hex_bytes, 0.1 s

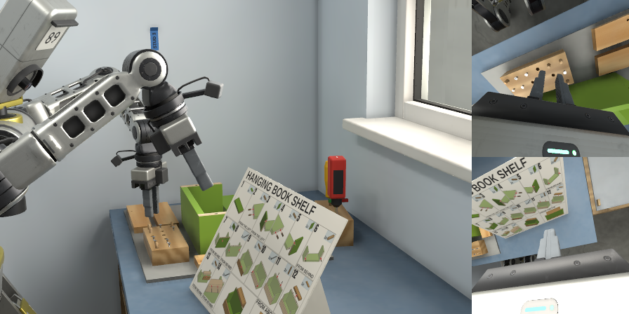R -60 280 1070, 41 91 9, 22 0 -98, 0. L -231 506 1651, 1 100 0, 35 0 94, 22. Base. Camera 613, -1 22 98, 100 3 0

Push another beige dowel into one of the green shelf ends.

800800800800800800FFF8127E98587F97FD7D5CD8800800800
